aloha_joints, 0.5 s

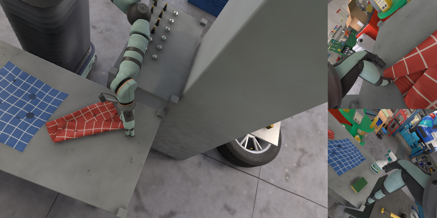R joints 141 45 -91 110 -110 93 -114, 404 23 1200, 0 0 -100, 100 0 0, 81, tips 13 -10 103, 18 89 104, 3 90 105. L joints 28 77 -24 69 71 -65 63, 505 652 893, -1 4 -100, -73 -68 -1, 39, tips 12 -13 105, 18 -65 105, 4 -65 105. Torso joints 250. Camera 775 655 1765, -43 11 -90, -33 90 27
[0.497, 1.351, -0.415, 1.203, 1.238, -1.128, 1.093, 0.49, 0.012, -0.013, 0.105, 0.018, -0.065, 0.105, 0.004, -0.065, 0.105, 2.469, 0.779, -1.585, 1.915, -1.920, 1.625, -1.985, 1.00, 0.013, -0.010, 0.103, 0.018, 0.089, 0.104, 0.003, 0.090, 0.105, 0.250]

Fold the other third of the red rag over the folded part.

[0.465, 1.371, -0.408, 1.249, 1.237, -1.130, 1.128, 0.28, 0.013, -0.022, 0.105, 0.018, -0.056, 0.105, 0.004, -0.056, 0.105, 2.469, 0.779, -1.585, 1.914, -1.920, 1.625, -1.985, 1.00, 0.013, -0.010, 0.103, 0.018, 0.089, 0.104, 0.003, 0.090, 0.105, 0.250]
